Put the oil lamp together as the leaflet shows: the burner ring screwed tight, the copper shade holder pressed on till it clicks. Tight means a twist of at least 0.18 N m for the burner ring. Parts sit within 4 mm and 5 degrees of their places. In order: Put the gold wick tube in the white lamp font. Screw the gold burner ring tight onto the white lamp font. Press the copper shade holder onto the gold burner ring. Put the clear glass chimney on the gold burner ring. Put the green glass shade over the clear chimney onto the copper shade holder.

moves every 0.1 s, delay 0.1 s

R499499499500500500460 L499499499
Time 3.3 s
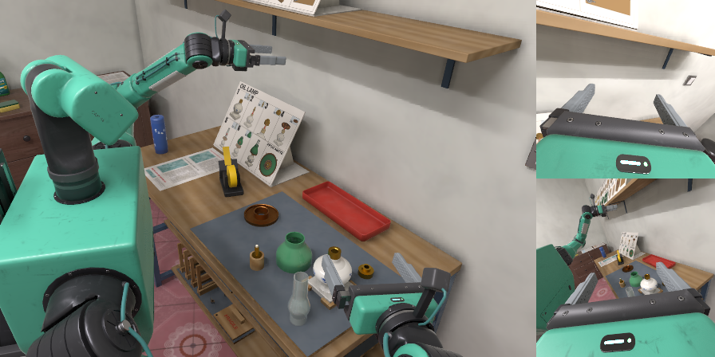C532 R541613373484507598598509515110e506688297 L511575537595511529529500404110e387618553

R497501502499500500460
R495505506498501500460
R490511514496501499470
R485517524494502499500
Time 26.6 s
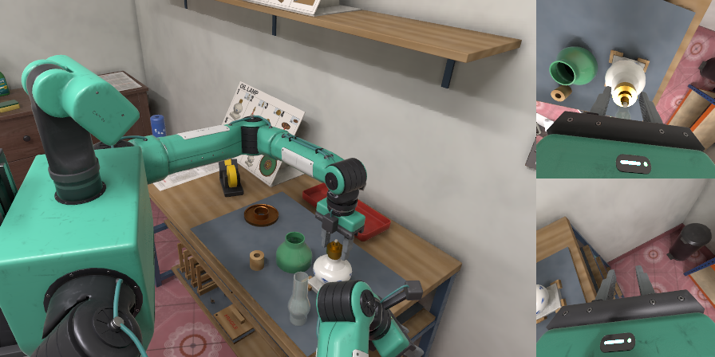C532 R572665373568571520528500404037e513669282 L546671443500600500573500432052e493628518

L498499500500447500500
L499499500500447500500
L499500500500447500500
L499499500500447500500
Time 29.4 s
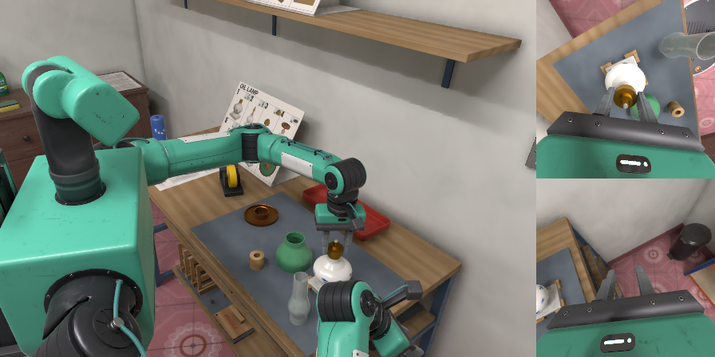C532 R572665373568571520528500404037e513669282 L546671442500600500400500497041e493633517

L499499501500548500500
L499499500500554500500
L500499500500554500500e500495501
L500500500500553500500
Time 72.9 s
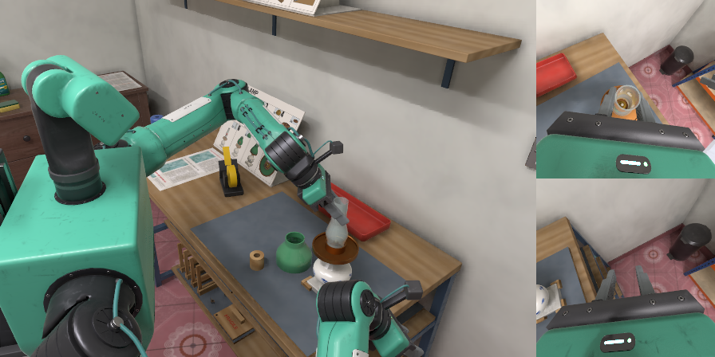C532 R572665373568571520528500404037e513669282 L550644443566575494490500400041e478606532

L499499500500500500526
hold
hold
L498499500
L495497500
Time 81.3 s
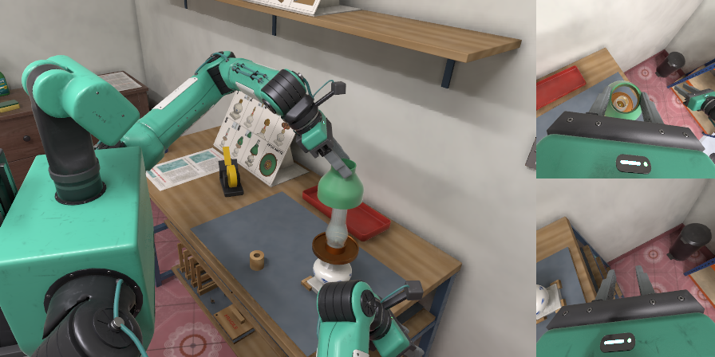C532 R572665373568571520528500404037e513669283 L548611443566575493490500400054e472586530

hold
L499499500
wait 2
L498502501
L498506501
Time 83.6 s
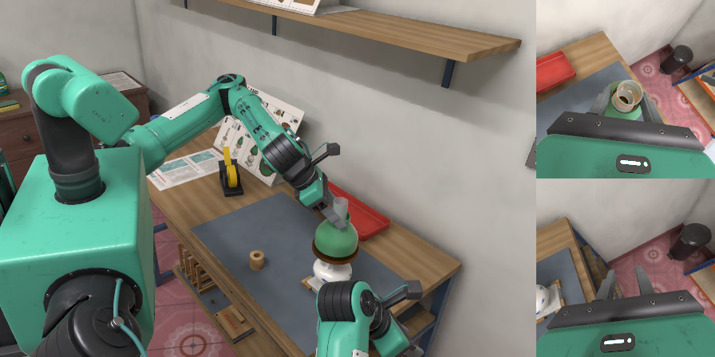C532 R572665373568571520528500404037e513669282 L548646443566575493490500401054e476602533

L499506499
L498507499
L498506500
L499503500
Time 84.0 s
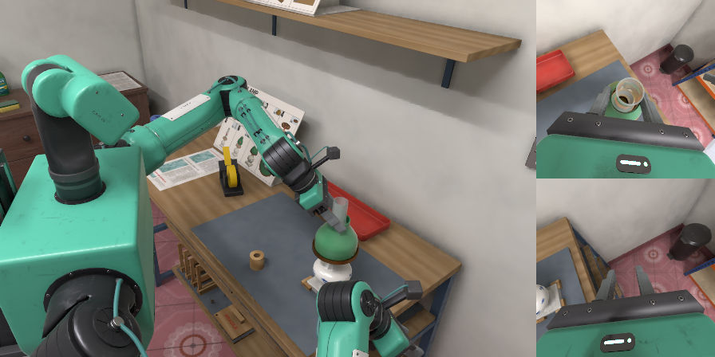C532 R572665373568571520528500404037e513669282 L548648443566575493490500401054e477604533

hold
hold
L499500500501500500533
hold
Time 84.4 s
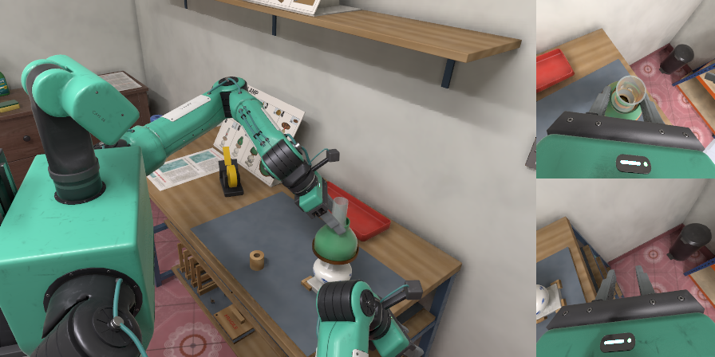C532 R572665373568571520528500404037e513669282 L548649443566574493490500401054e477604533

hold
hold
L498498500
L495497500
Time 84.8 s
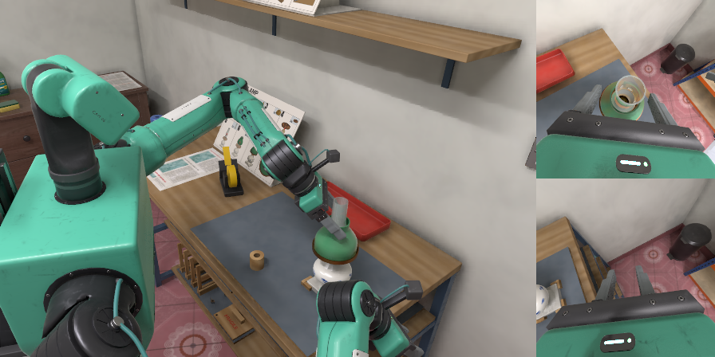C532 R572665373568571520528500404037e513669282 L548649443566575494490500401087e477604533

L490494501
L483490501
L477486502
L472481502
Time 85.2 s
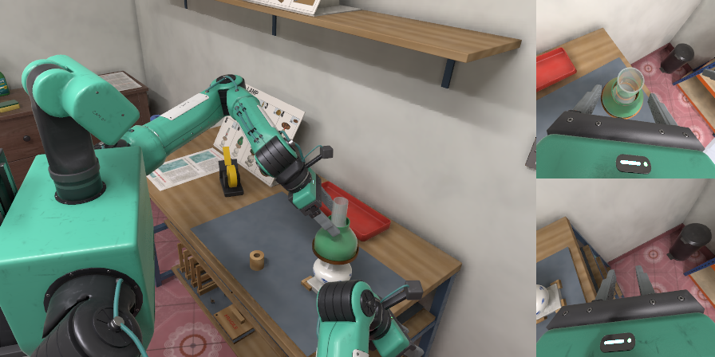C532 R572665373568571520528500404037e513669282 L543647443566574493490500401087e475603534

L471474502
L473467502
L476463502
L480464501e486479502
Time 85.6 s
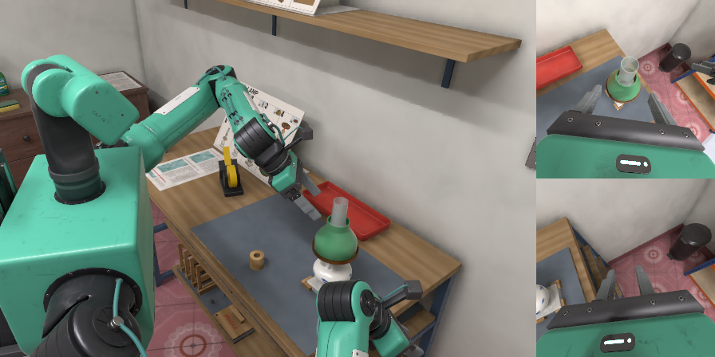C532 R572665373568571520528500404037e513669282 L532635445567574493490500401087e469597537

L484467501
L489475500
L493484500
L496492500
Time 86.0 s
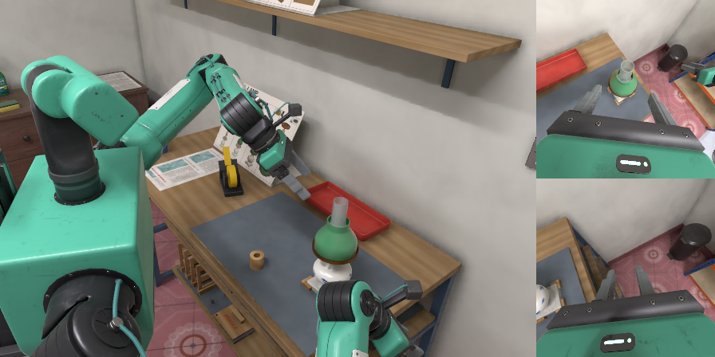C532 R572665373568571520528500404037e513669283 L526623445566574493490500401087e464590538

hold
hold
L499500500
hold
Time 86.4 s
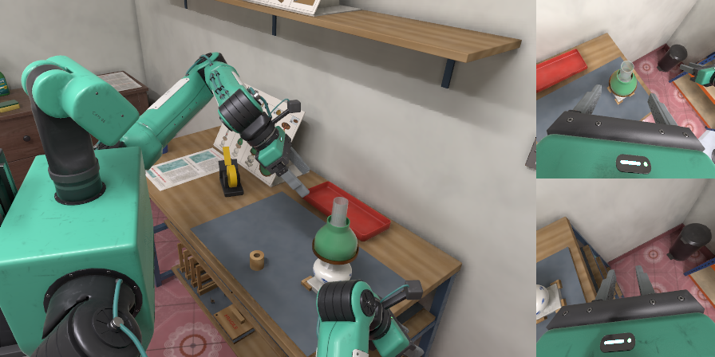C532 R572665373568571520528500404037e513669283 L526622445566575494490500401087e464589538

hold
hold
hold
hold
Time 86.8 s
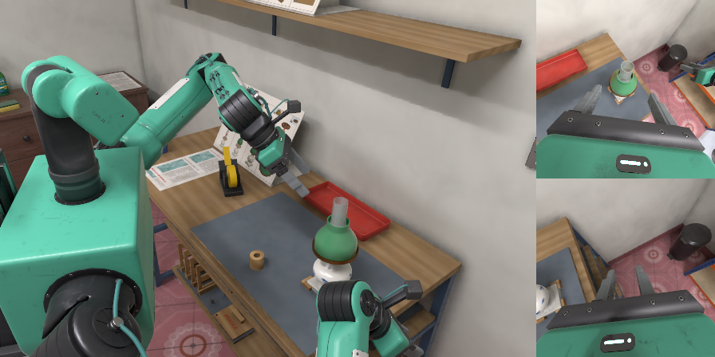C532 R572665373568571520528500404037e513669283 L526622445566575494490500401087e464589538

hold
hold
hold
hold
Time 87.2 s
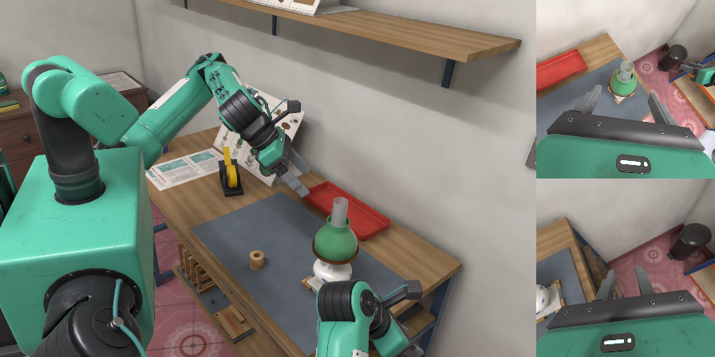C532 R572665373568571520528500404037e513669283 L526622445566575494490500401087e464589538

done
